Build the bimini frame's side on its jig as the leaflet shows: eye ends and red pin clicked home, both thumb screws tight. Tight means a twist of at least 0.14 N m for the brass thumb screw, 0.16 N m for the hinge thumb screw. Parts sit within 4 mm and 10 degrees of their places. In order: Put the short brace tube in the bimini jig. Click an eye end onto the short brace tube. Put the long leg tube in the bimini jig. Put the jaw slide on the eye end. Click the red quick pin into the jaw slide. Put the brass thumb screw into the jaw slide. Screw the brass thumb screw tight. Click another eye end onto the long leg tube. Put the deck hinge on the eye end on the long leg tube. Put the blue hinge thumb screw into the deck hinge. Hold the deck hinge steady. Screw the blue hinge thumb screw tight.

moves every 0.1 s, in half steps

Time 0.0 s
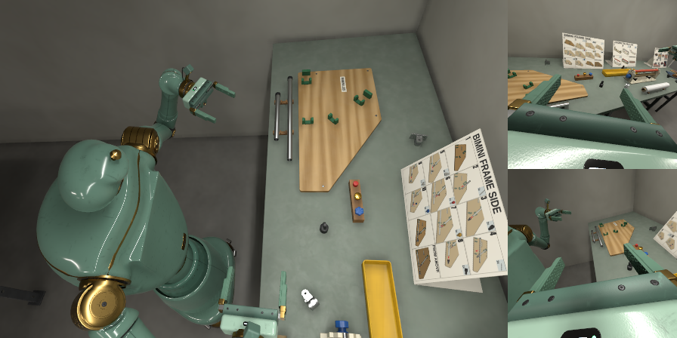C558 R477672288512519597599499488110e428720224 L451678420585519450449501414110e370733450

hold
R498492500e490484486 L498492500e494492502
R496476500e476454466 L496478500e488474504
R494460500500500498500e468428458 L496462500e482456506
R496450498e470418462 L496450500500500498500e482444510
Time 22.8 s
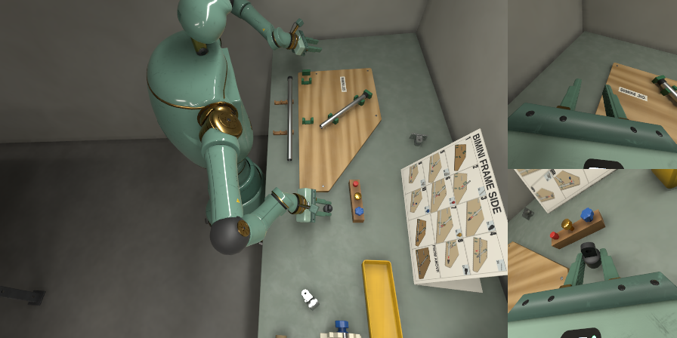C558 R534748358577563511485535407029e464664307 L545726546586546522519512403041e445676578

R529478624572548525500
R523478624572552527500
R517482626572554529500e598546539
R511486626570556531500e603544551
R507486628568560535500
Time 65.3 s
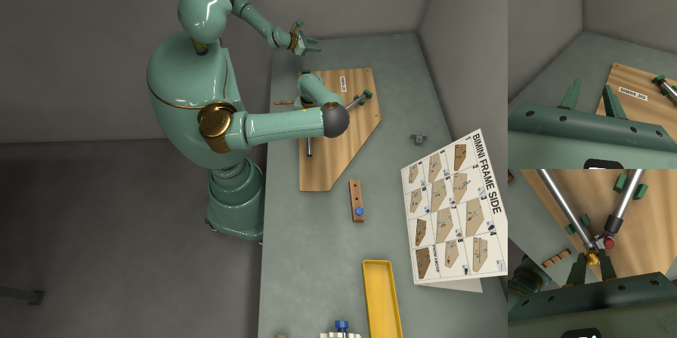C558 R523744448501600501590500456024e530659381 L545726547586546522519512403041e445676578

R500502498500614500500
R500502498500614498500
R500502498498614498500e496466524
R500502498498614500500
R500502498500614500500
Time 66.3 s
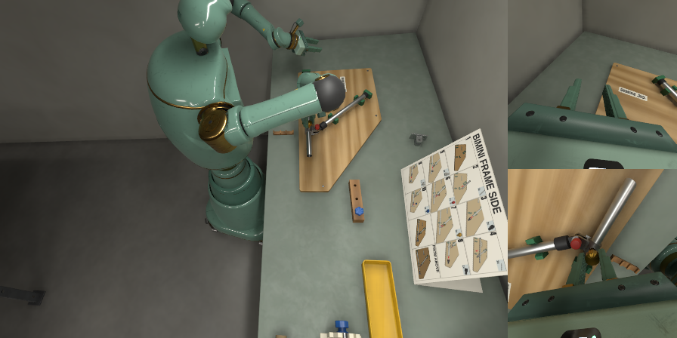C558 R524744447500600499421499438024e527644391 L545726546586546522519512403041e445676578

R498502498500614500500e502506500
R500502498498612500500
R500502498498612500500e502506500
R500502498500612500500
R500504498500612500500e500500500
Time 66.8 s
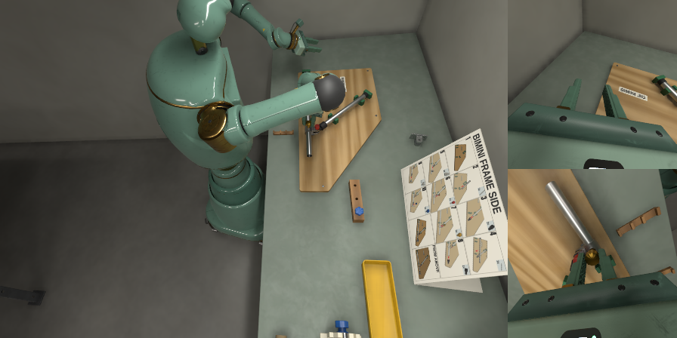C558 R523744447499600499412499548024e527644391 L545726546586546522519512403041e446675578

R500504498500612500500e502506496
R500504498500614500500e502506494
R500502498500614500500e502506494
R500502498500612500500e502506494
R500502498500612500500e500500498
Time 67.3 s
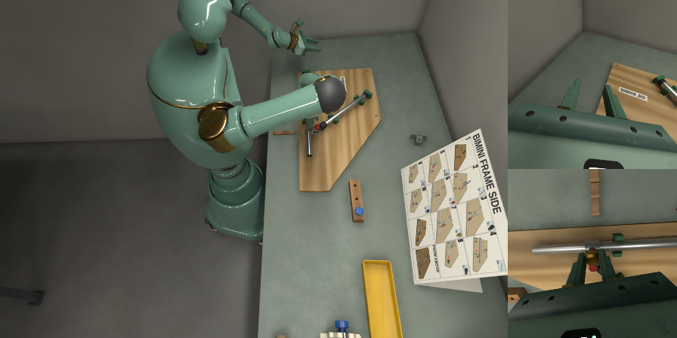C558 R523744447499600501500499600024e528644390 L545726547586546522519512403041e445676578

R500502498500612500500
R500502498500604500500
R500502498500566500500
hold
hold
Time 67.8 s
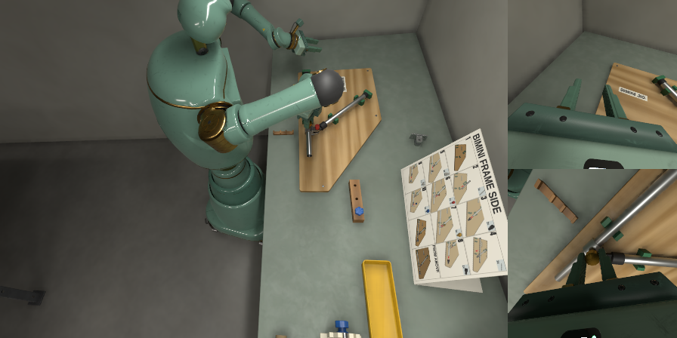C558 R523744447499600502557499582024e526640393 L545726546586546522519512403041e445676578

R500502498500500500500
R500500500
hold
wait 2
R500500500500500500514
R500500500500500500512
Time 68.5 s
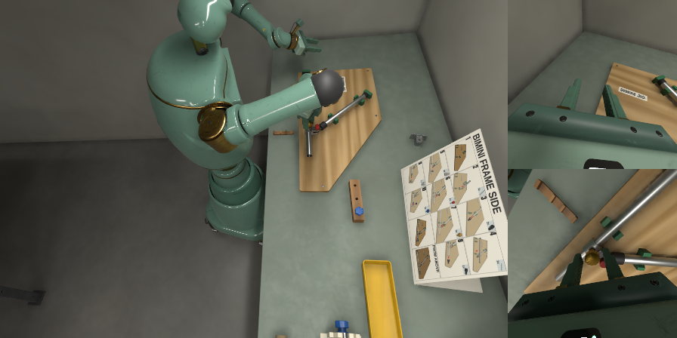C558 R523744448499600501557500582038e526640393 L545726546586546522519512403041e445676578

R498500498500496500500
R498500498500462500500
R498502498500418500500
R500502500500396500500
R500500500500390500500
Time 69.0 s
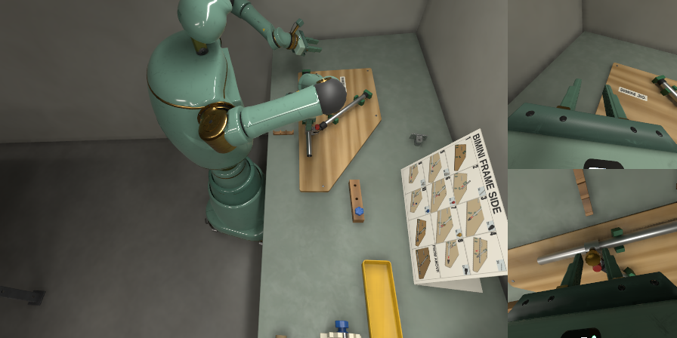C558 R523744447498600500500500600036e528645390 L545726546586546522519512403041e445676578

R500498500500390500500
R500500500500390500500
R500500500500390500500
R500500498500390500500
R500500498500390500500
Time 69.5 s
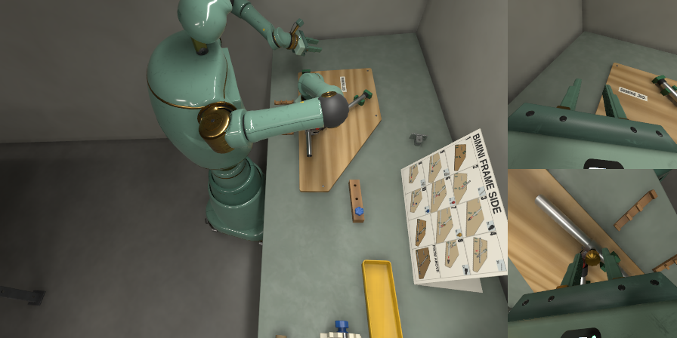C558 R523744447499600499413499550036e530653385 L545726546586546522519512403041e445676578

R500500500500390500500
R500500500500390500500
R498500500500390500500
R500498500500390500500
R500498500500390498500
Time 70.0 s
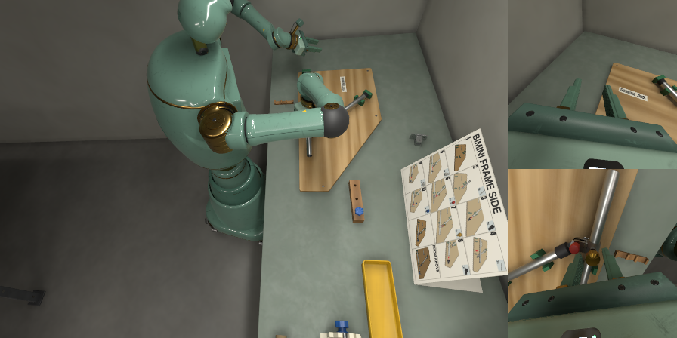C558 R524744447500600498413499450036e530661382 L545726546586546522519512403041e445676578

R500500500500390498500
R500500500500390500500
R500500500500390500500
R500500500500390500500
R498498500500390500500
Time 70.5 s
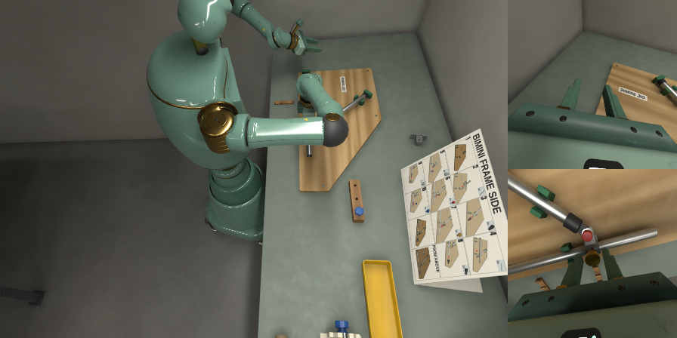C558 R524744447502600499499499400036e530667379 L545726546586546522519512403041e445676578

R498498500500390500500
R498498502500390500500
R498500502500392500500
R500500500500390500500
R500498498502390500500
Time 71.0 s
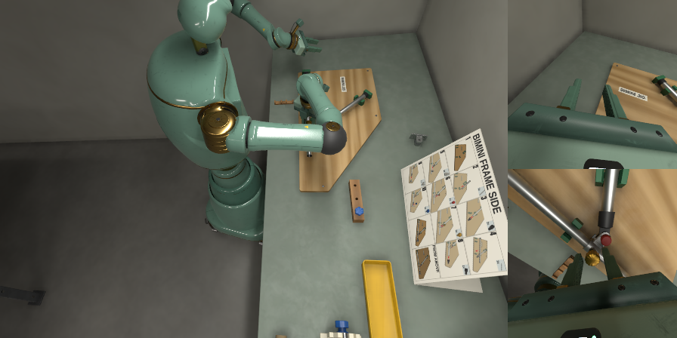C558 R524744448501600501586499449036e530674377 L545726546586546522519512403041e445676578

R498498498502390500500
R498500498500392500464
R500500500500426500500
R500500500500472500500
hold
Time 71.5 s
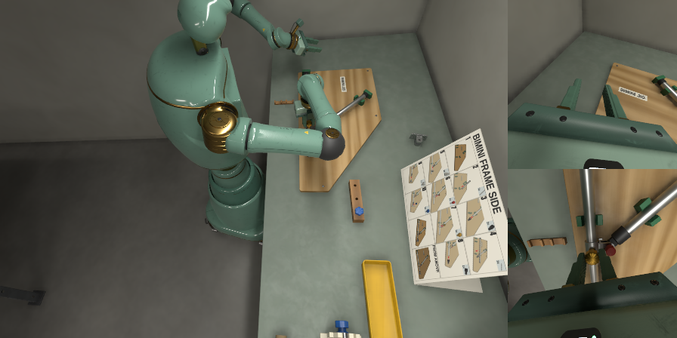C558 R523744448500600502599500510024e529678375 L545726546586546522519512403041e445676578

R500500500500504500500
R500500500500540500500
R500502500500584500500
R500502500500608500500
R500502500500614500500
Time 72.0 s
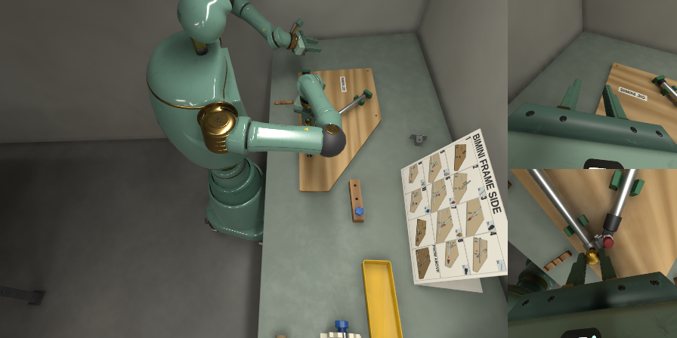C558 R523744448501600501586500449024e529675376 L545726546586546522519512403041e445676578

R500502500500614500500
R500502500500614500500
R500502500500614500500e504470514
R500502500500616500500
R500502498500616500500
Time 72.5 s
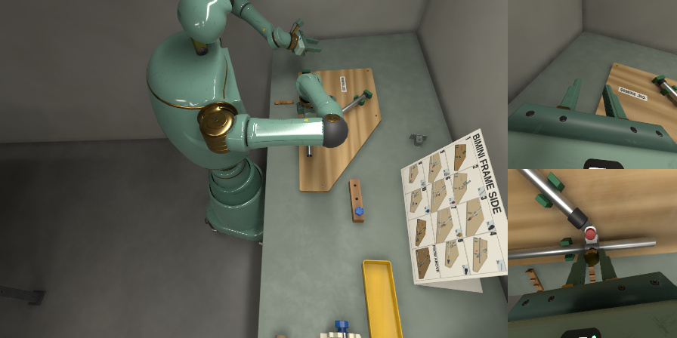C558 R524744447502600500495500400024e530668379 L545726546586546522519512403041e446676578

R500502498500614500500
R500502498500614500500
R500502498500614500500
R500502498500614500500
R500502498500614500500
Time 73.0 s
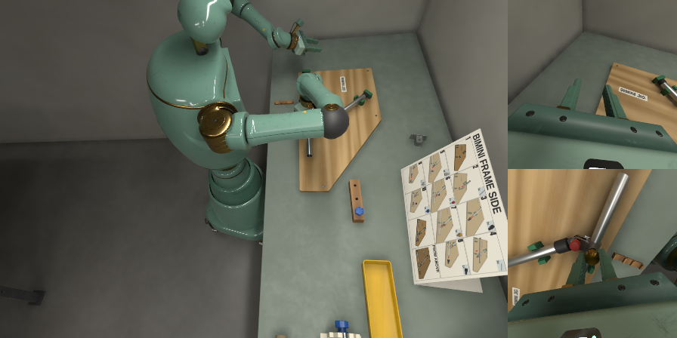C558 R523744447501600499410500457024e530661381 L545726547586546522519512403041e445676578

R500500498498614502500
R500500498500614502500
R500500498500616500500
R498500498500616500500
R498500500500614500500
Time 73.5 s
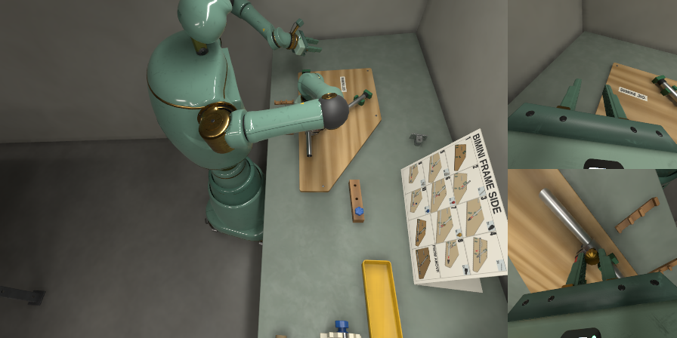C558 R523744447499600499420499559024e530654384 L545726546586546522519512403041e445676578

R498500500500614500500
R498500500500614500500
R500500502500614500500e492464522
R500502502500614500500
R500502500500614500500
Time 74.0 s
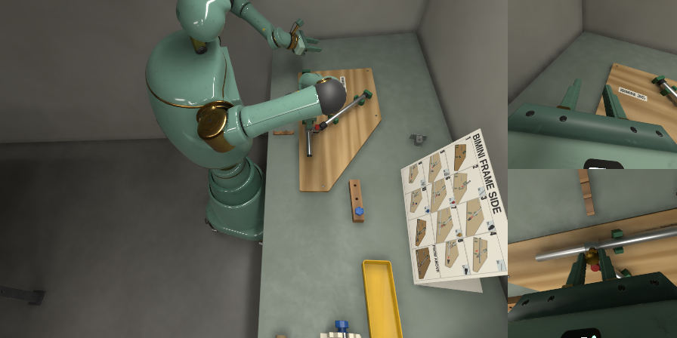C558 R523744447499600500515500599024e528645390 L545726546586545522519512403041e446675578

R500502500500614500500
R500502500500610500500
R500502500500576500500
R500502500500530500500
hold
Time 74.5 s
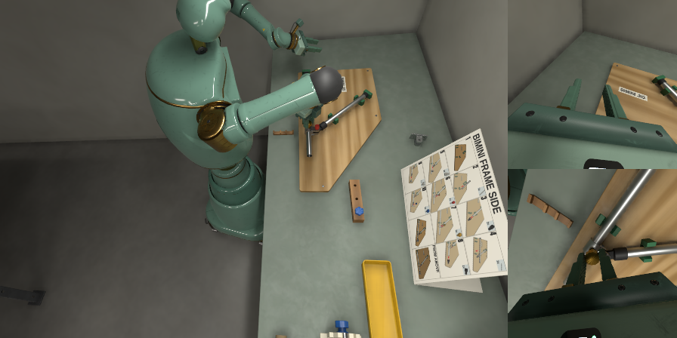C558 R523744447499600501573500569024e526639394 L545726546586546522519512403041e446675578

hold
R500500500500500500500
hold
hold
hold
R500500500500500500500
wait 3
R500500500500500500514
R500500500500500500512
hold
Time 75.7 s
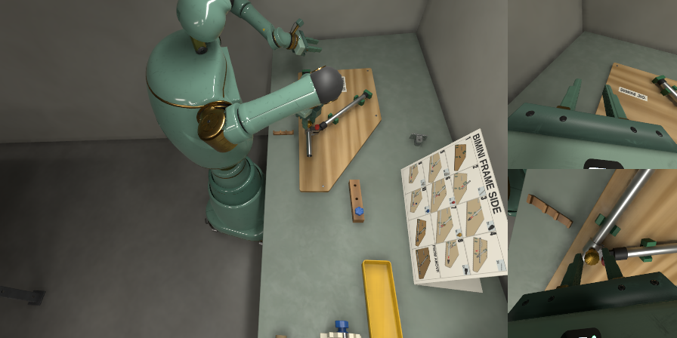C558 R523744448499600501573500568036e526639394 L545726547586546522519512403041e446675578

hold
R498498500500494500500
R498500500500456500500
R498502500500414500500
R500500498500394500500
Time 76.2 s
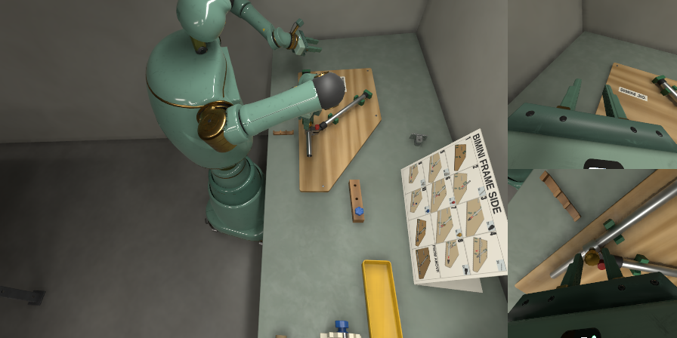C558 R523744448498600501538500593036e527642392 L545726546586546522519512403041e446675578

R500498498500390500500
R500500500502388500500
R500500500502388500500
R498500500500390500500
R498500500500390500500
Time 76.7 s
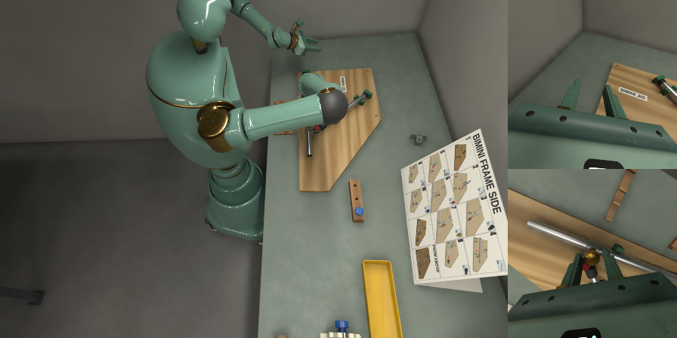C558 R523744447498600499438499579036e529651386 L545726546586546522519512403041e446675578

R498500500500390500500
R500500500500390498500
R500500498500390498500
R500500500500390500500
R500498500500388500500
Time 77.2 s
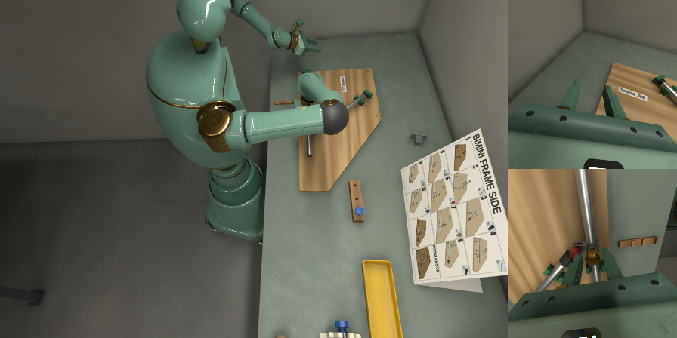C558 R523744447500600498401499486036e530658383 L545726546586546522519512403041e446675578

R500498500500388500500
R500500500500390500500
R500500500500390500500
R500500500500390498500
R500500498500390498500
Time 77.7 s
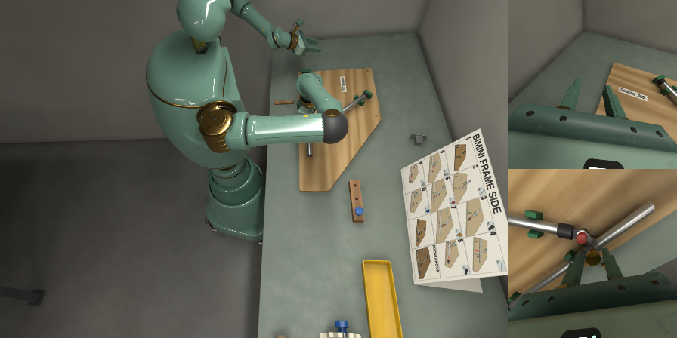C558 R524744447501600499463500407036e530665380 L545726546586546522519512403041e446675578

R500500498500390500500
R498500500500390500500
R500500500500388500500
R500500500500388500500
R498500500500390500500
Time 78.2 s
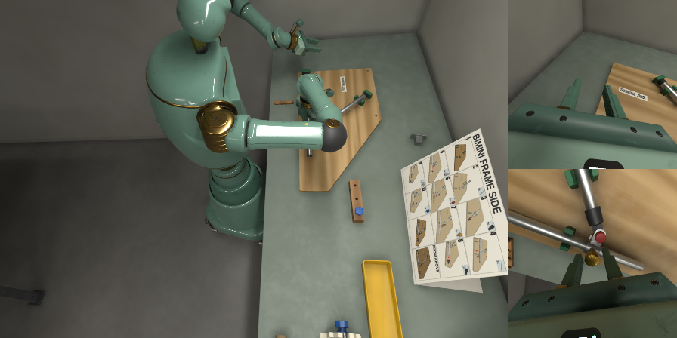C558 R524744448502600500562499422036e530671377 L545726546586546522519512403041e446675578

R498498500500390500500
R498498500500390500500
R498500502502394500464
R498500500500430500500
R500500498500474500500
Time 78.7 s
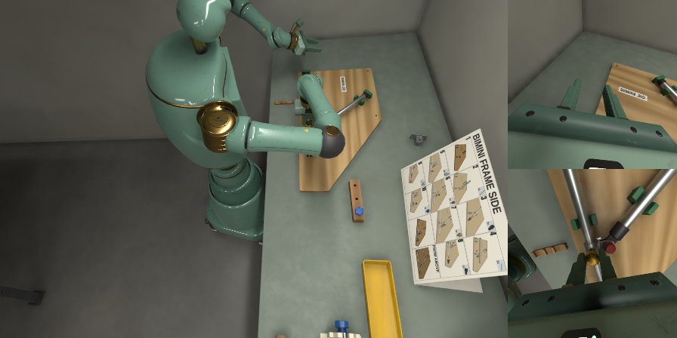C558 R523744448501600501600499493024e529677376 L545726546586546522519512403041e446675578

R500500500
R500500500500506500500
R500500500500542500500
R500500500500586500500
R500500500500608500500
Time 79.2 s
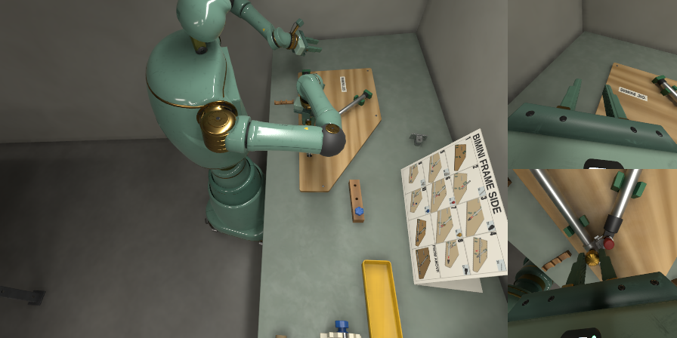C558 R524744448501600501588499452024e529675376 L545726546586546522519512403041e446675578

R500500500500610500500
R500500498500612500500e504470510
R500500498500610500500
R500500498500610500500
R500500498500612500500
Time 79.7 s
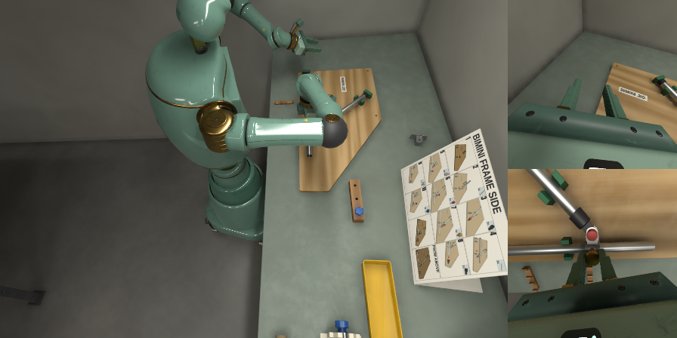C558 R524744447502600500502500400024e530668378 L545726546586546522519512403041e446675578

R500500500500612500500
R498500500500610500500
R498500500500612500500
R498500500500612500500
R498500500500610500500
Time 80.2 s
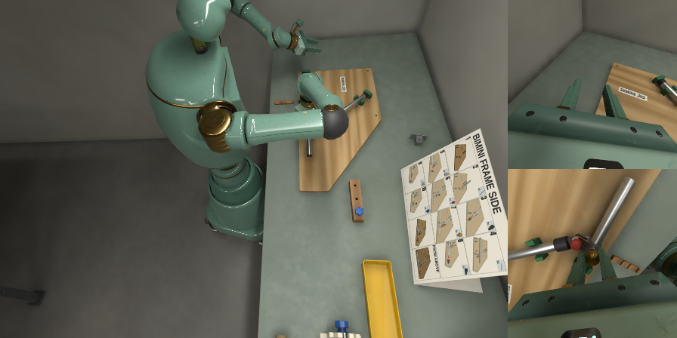C558 R524744447500600498414499448024e530662382 L545726546586546522519512403041e446675578

R500500500500610500500
R500500500500612500500
R500500500500612500500
R500500500500610500500
R500500500500610500500
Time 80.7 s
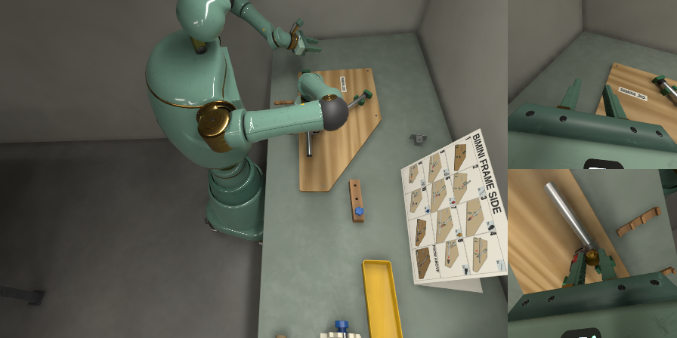C558 R523744447498600499413499549024e530655384 L545726546586546522519512403041e446675578

R500502500500610500500
R500502500500612500500
R502502500500612500500
R502502500500610500500
R502502500500610500500e492466522 Le500502500
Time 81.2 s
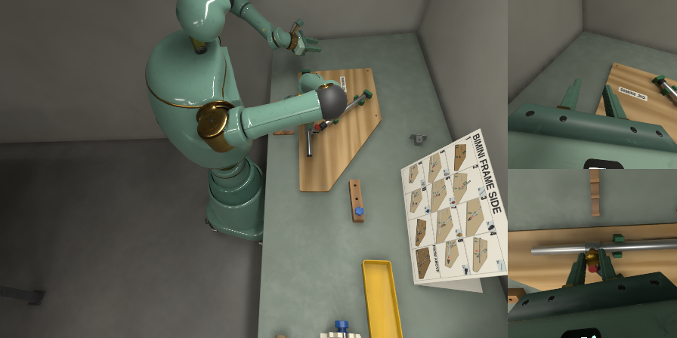C558 R523744447498600501499499600024e529648388 L545726546586546522519512403041e446675578

R502502500500612500500
R502502500498612500500
R502500500498606500500
R502500498500568500500
R502500498500526498500
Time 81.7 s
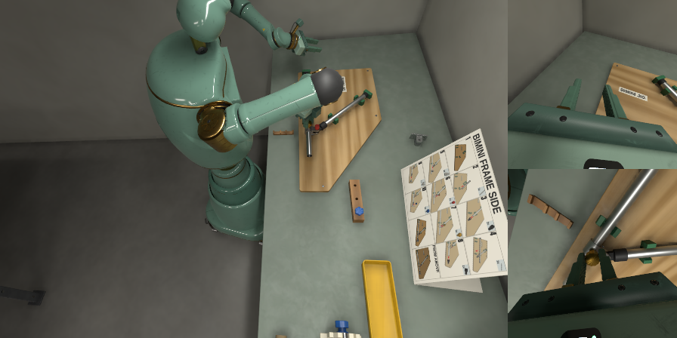C558 R523744448499600502573500568024e526640393 L545726547586546522519512403041e446675578

hold
hold
R502500498500498500514
R502500498500498500512
R500500500
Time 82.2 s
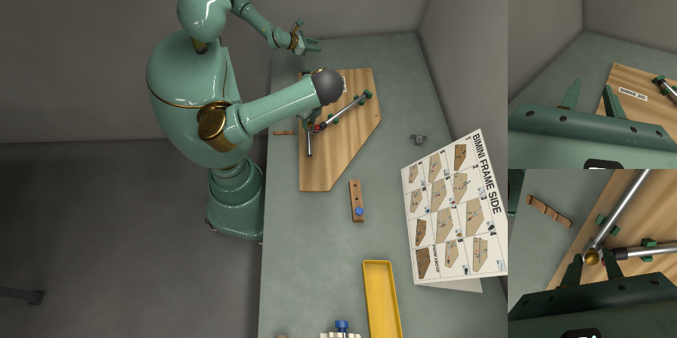C558 R523745448499600502573500568036e526640393 L545726546586546522519512403041e446675578

hold
R498500500500496500500
R498500500500460500500
R500500498500420500500
R500500498500400498500
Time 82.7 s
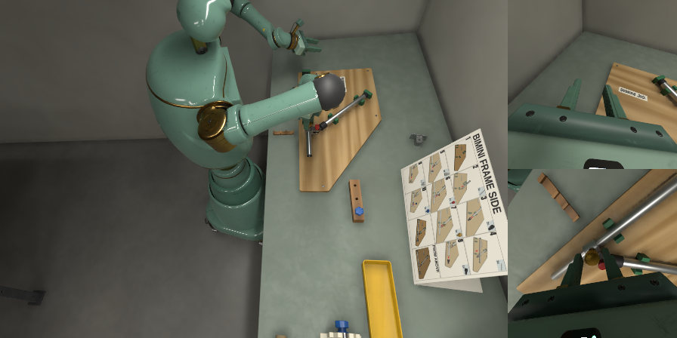C558 R523745447498600501541500591036e527643391 L545726546586546522519512403041e446675578

R500498500500396498500
R498498500500396500500
R498500498500396500500
R500500498500396500500
R500500498500396500500
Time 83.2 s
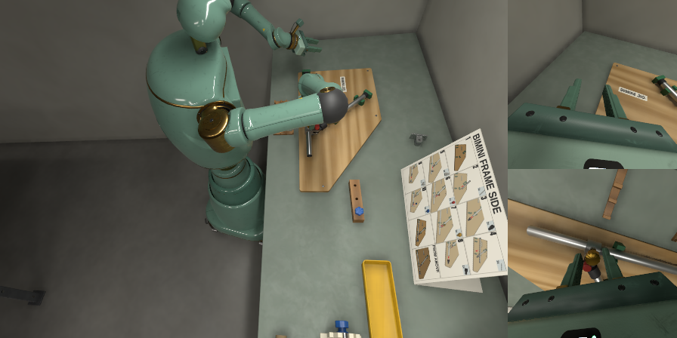C558 R523744447498600500447499585036e529650386 L545726546586546522519512403041e446675578

R500500500500396500500
R500500502500396500500
R500500500500396500500
R498500498500396500500
R498500498500396498500
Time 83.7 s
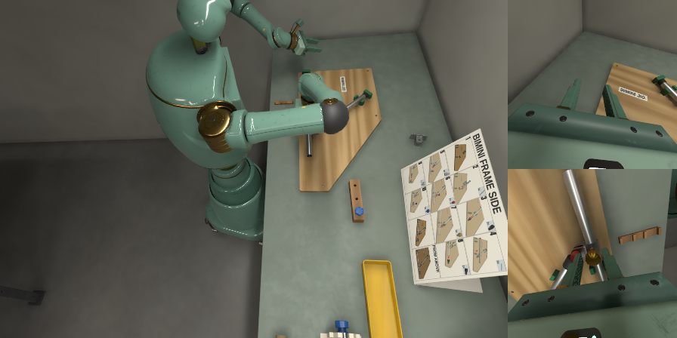C558 R523745447499600498400499502036e530658383 L545726546586546522519512403041e446675578

R500500500500402498464
R500498500500436500500
R500500500500476500500
R500500500
R500500500500506500500
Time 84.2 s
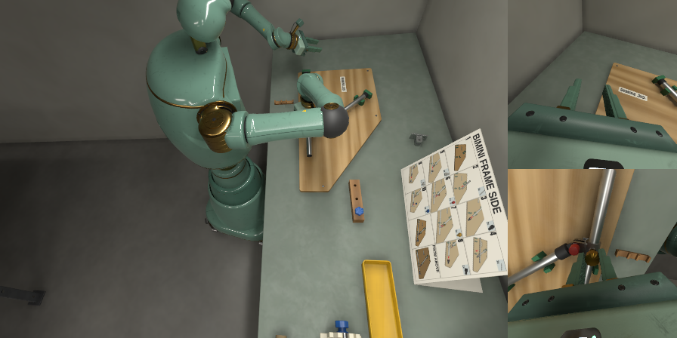C558 R524744447500600498407499464024e530661382 L545726546586546522519512403041e446675578

R500500500500544500500
R500500500500590500500
R500500498500612500500
R500500498500616500500
R500500500500616500500
